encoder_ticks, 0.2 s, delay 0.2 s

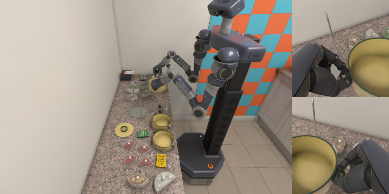R joints 57 12 -40 121 36 -91 13, 433 -193 215, 4 46 -89, 100 -7 0, 0, tips 15 37 124, 16 55 126, 7 45 63, -10 43 56, -22 42 51. L joints 1 18 -32 113 10 -84 43, 445 -27 214, -2 -46 -89, -100 4 1, 0, tips 23 -34 125, 24 -55 126, 7 -45 63, -10 -43 55, -22 -42 51. Torso joints 660. Base. Camera 474 1012 872, 4 -81 -58, -100 -3 -3
2693,2183,1589,3429,2455,1009,2193,0,15,37,124,16,55,126,7,45,63,-10,43,56,-22,42,51,2063,2257,1688,3337,2161,1093,2539,0,23,-34,125,24,-55,126,7,-45,63,-10,-43,55,-22,-42,51,660,0,0,2048

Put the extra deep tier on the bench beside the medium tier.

2751,2037,1622,3475,2379,1036,2114,0,15,56,117,20,36,118,7,45,63,-10,43,56,-22,42,51,2059,2262,1679,3265,2242,1168,2447,0,18,-56,117,20,-37,117,7,-44,64,-10,-44,55,-21,-42,51,660,0,0,2048
